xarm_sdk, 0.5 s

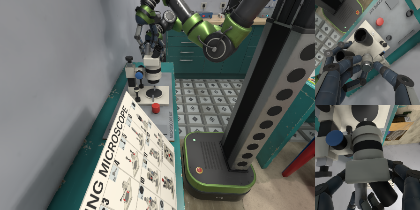R 467 -26 1012, 1 82 -57, -100 0 -2, 65, tips 0 -42 144, 12 41 146, -12 41 146. L 486 -3 1074, 0 0 -100, 76 65 0, 24, tips 0 21 146, 12 -20 147, -12 -20 147. Base. Camera 394 696 1279, 6 -78 -62, -100 -6 -2
right.set_servo_cartesian([467.5, -26.1, 1012.4, -178.1, 55.2, -88.4])
right.set_gripper_position(440)
right.move_thumb(0.0, -41.5, 144.4)
right.move_index(11.5, 41.1, 146.2)
right.move_middle(-11.5, 40.8, 146.2)
left.set_servo_cartesian([486.2, -3.1, 1073.9, 180.0, 0.1, 130.4])
left.set_gripper_position(162)
left.move_thumb(0.0, 21.0, 145.8)
left.move_index(11.5, -20.0, 147.4)
left.move_middle(-11.5, -20.2, 147.4)
base.move(0.0, 0.0, 0.0)

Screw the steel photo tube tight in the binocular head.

right.set_servo_cartesian([466.7, -26.0, 1008.3, -178.5, 55.0, -88.5])
right.set_gripper_position(339)
right.move_thumb(0.0, -7.1, 135.1)
right.move_index(11.5, 14.1, 140.8)
right.move_middle(-11.5, 12.9, 140.6)
left.set_servo_cartesian([486.3, -3.4, 1074.1, 180.0, 0.0, 129.9])
left.set_gripper_position(8)
left.move_thumb(0.0, -0.3, 136.7)
left.move_index(11.5, -2.1, 140.3)
left.move_middle(-11.5, -2.5, 141.2)
base.move(0.1, -0.2, 0.0)
